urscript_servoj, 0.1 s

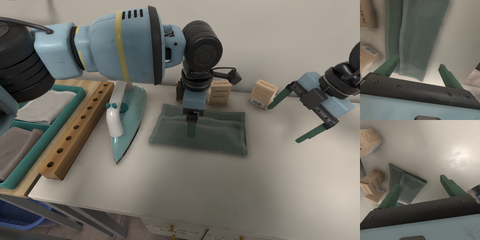R joints 121 50 -91 96 -75 77 -84, 543 -222 932, 1 34 -94, -79 -57 -21, 100. L joints 124 14 -95 86 94 -86 -19, 531 24 918, 4 0 -100, -100 0 -4, 102. Torso joints 381. Base. Head 9 49. Camera 201 12 1281, 65 10 -75, 15 -99 0
servoj([2.1150, 0.8778, -1.5814, 1.6673, -1.3025, 1.3402, -1.4622]) # right
rq_move(23) # right
servoj([2.1717, 0.2478, -1.6602, 1.5020, 1.6334, -1.5025, -0.3231]) # left
rq_move(18) # left
set_torso([0.381])
set_base([0.000, 0.000, 0.0000])
set_head([0.1516, 0.8491])

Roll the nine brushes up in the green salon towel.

servoj([2.0665, 0.9103, -1.5518, 1.6557, -1.2740, 1.2902, -1.6453]) # right
rq_move(14) # right
servoj([2.1555, 0.2254, -1.6677, 1.4882, 1.6200, -1.4902, -0.3135]) # left
set_torso([0.383])
set_base([0.000, 0.000, -0.0003])
set_head([0.1545, 0.8487])
